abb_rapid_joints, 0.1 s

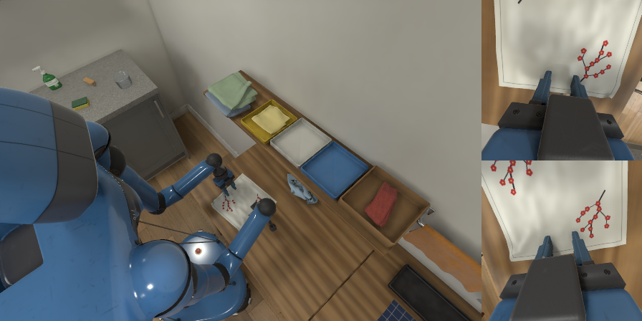R joints -13 3 102 18 -102 -78, 438 -63 17, -3 31 -95, 100 9 0, 40. L joints -4 -3 109 18 -102 -76, 419 122 17, 3 -31 -95, -100 -10 0, 40. Torso joints 659. Base. Camera 205 -392 1138, 28 47 -84, 78 -62 -9
T_ROB_R: MoveAbsJ [-12.9,3.4,101.6,18.3,-101.8,-78.1], vmax, fine, tool0;
T_ROB_R: g_MoveTo 40.3;
T_ROB_L: MoveAbsJ [-4.3,-3.0,108.7,18.1,-101.9,-75.7], vmax, fine, tool0;
T_ROB_L: g_MoveTo 40.4;
Set_torso [658.6];
Set_base [0.0,0.0,0.0];

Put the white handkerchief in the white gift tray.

T_ROB_R: MoveAbsJ [-12.9,3.3,101.1,18.3,-101.4,-78.2], vmax, fine, tool0;
T_ROB_R: g_MoveTo 33.3;
T_ROB_L: MoveAbsJ [-4.3,-3.0,108.3,18.1,-101.4,-75.9], vmax, fine, tool0;
T_ROB_L: g_MoveTo 33.4;
Set_base [0.0,-0.1,0.0];
